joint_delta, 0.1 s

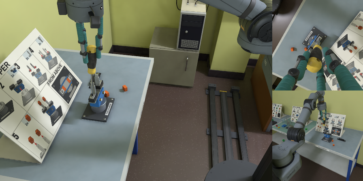R joints 1 -11 54 34 -37 107 -12, 712 75 288, 6 -3 -100, 20 98 -2, 38. Torso joints 825. Base. Camera 436 707 733, 15 -73 -67, -98 -19 -1

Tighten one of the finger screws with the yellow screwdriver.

R486523515478501522766494 B500500500
